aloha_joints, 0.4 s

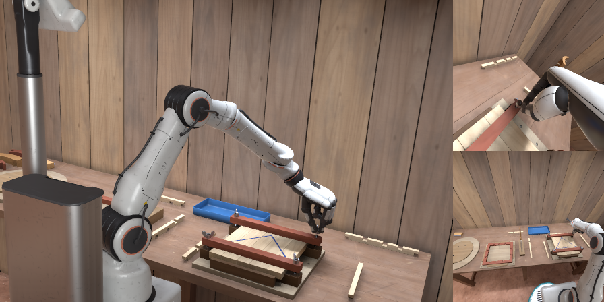R joints 24 26 97 -64 42 78, 651 -361 131, 9 -6 -99, 29 -95 9, 0, tips 23 56 177, 23 76 179, 9 64 89, -14 61 79, -31 59 72. Torso joints 530. Base. Camera -825 -661 790, 88 39 -27, 42 -91 6
[0.414, 0.455, 1.697, -1.116, 0.738, 1.364, 0.00, 0.023, 0.056, 0.177, 0.023, 0.076, 0.179, 0.009, 0.064, 0.089, -0.014, 0.061, 0.079, -0.031, 0.059, 0.072, 0.530, 0.000, 0.000, 0.000]

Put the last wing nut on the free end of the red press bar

[0.412, 0.460, 1.690, -1.106, 0.747, 1.344, 0.00, 0.025, 0.066, 0.174, 0.025, 0.066, 0.176, 0.009, 0.063, 0.089, -0.015, 0.061, 0.079, -0.030, 0.059, 0.072, 0.530, 0.000, 0.000, 0.000]
